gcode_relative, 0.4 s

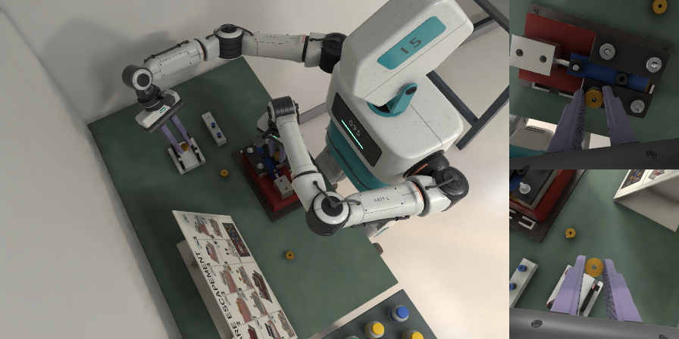R 545 -269 1002, -16 43 -89, 94 35 0, 25. L 296 -126 946, 1 0 -100, 41 -91 0, 25. Base. Camera 632 372 2118, -19 -38 -91, -88 48 -1

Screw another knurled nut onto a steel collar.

T1 G91 G1 X0.0 Y0.0 Z0.0 A0.0 B0.0 C0.0 S0.4
T2 G91 G1 X0.0 Y-0.1 Z0.0 A0.5 B0.1 C-44.0 S0.0
